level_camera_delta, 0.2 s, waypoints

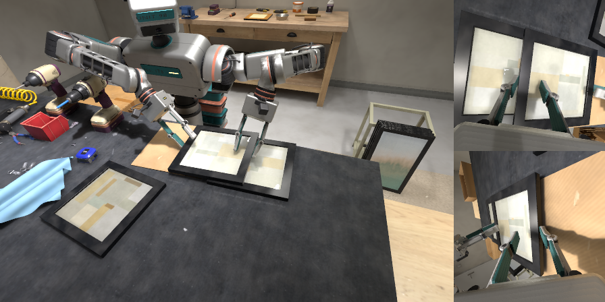R -174 518 652, 61 71 -36, -73 67 9, 53. L 41 520 586, -31 92 -26, -91 -20 36, 53. Camera 570, -3 67 74, 100 5 0

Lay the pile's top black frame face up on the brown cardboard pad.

R508471500499499497497 L486476506502502503497
